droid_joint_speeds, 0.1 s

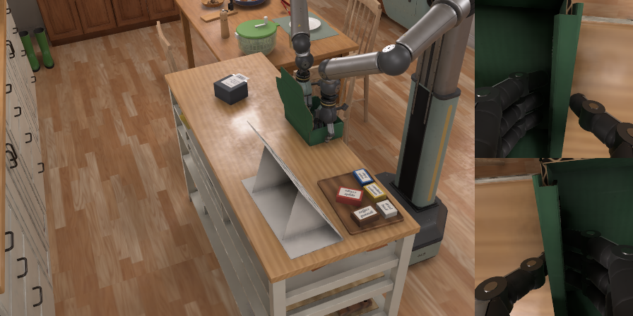R joints 81 22 -119 92 -58 -14 70, 493 -125 28, 7 -3 -100, 1 100 -3, 4, tips 0 -6 142, 23 15 145, 0 15 145, -23 16 145. L joints 74 23 -108 90 -64 -18 65, 496 103 30, 7 0 -100, 1 100 0, 24, tips 0 24 145, 23 -14 147, 0 -18 146, -23 -18 147. Torso joints 924. Base. Camera 1318 1542 1259, -23 -74 -63, -93 35 -7

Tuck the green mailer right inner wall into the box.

[0.00, 0.00, 0.00, 0.00, 0.00, 0.00, 0.00, 1.00, 0.000, 0.000, 0.000, 0.000, 0.000, 0.000, 0.000, 0.000, 0.000, 0.000, 0.000, 0.000, 0.00, 0.00, 0.00, 0.00, 0.00, 0.00, 0.00, 0.87, 0.000, -0.011, 0.000, 0.000, 0.014, 0.000, 0.000, 0.014, 0.000, 0.000, 0.014, 0.000, 0.000, 0.000, 0.000, 0.00]
